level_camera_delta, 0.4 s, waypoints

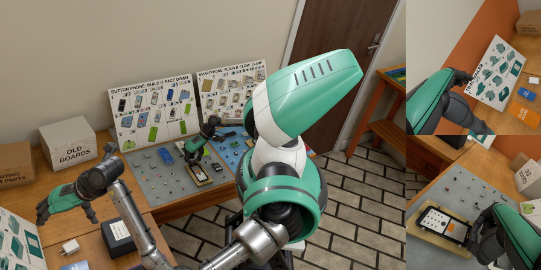R 87 1249 1269, 4 99 -12, -90 -2 -43, 0, tips 18 40 106, 19 50 107, 7 43 70, -10 40 62, -21 40 56. L -243 805 600, 0 100 0, 100 0 -9, 96, tips 15 12 123, 21 -106 124, 4 -106 125, -13 -107 122, -28 -104 102. Base. Camera 2098, 7 64 76, 99 -11 0

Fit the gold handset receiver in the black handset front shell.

R500495500500500500517t499484501i498520501m499500504r500500504l500500504 L500500500 B500500500
